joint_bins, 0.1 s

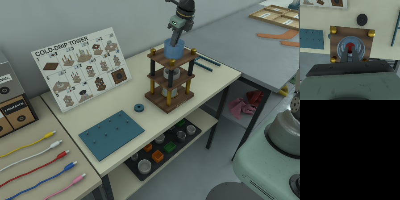R joints 50 41 86 99 130 -68 -146, 570 68 309, 26 5 -97, 18 -98 0, 11. Torso joints 520. Base. Camera 28 672 690, 57 -49 -66, -65 -76 1

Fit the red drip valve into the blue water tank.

128 128 128 128 128 128 128 1 128 128 128 128
